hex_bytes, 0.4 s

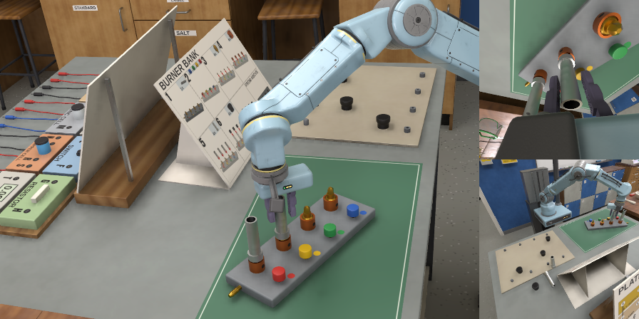R -17 751 1023, 0 100 0, 95 0 30, 31. Base. Camera 860, -6 52 85, 99 11 0

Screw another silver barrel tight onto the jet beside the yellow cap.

7CA80C7FE7FF7FD43A914800800800
